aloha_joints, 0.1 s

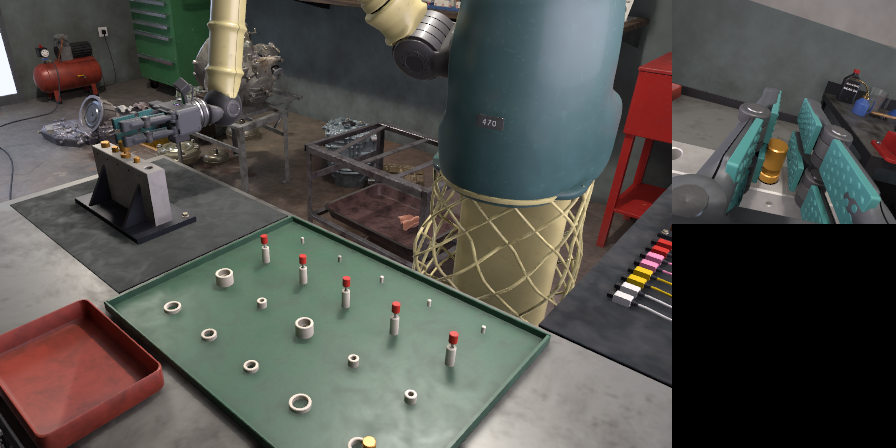R joints 150 33 -27 128 -31 76 -4, 689 -563 172, 99 -17 0, -17 -99 -1, 18. Torso joints 583. Camera 1323 344 522, -74 -48 -48, -55 84 0
[2.618, 0.573, -0.465, 2.235, -0.538, 1.323, -0.072, 0.16, 0.583]

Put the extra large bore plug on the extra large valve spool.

[2.593, 0.584, -0.454, 2.228, -0.540, 1.338, -0.078, 0.09, 0.583]
